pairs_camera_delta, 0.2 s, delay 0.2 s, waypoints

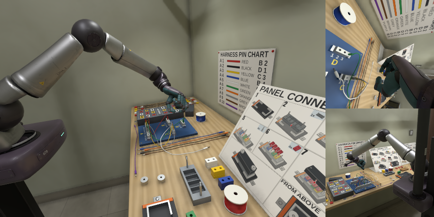R 66 25 710, -4 97 -24, 97 -2 -25, 6, tips 18 32 106, 18 62 108, 6 43 74, -10 40 66, -21 39 60. Base. Camera 405, -12 -93 -35

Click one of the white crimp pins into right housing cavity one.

position x=+28 y=+20 z=-40 rotation rx=+11.3 ry=+17.0 rz=+0.7 grip=+1 thumb thumb_x=+0 thumb_y=+0 thumb_z=+0 index index_x=+0 index_y=+0 index_z=+0 middle middle_x=+0 middle_y=+0 middle_z=+0 ring ring_x=+0 ring_y=+0 ring_z=+0 little little_x=+1 little_y=+0 little_z=-1 | base forward=+0 left=+0 turn_left=+0.0
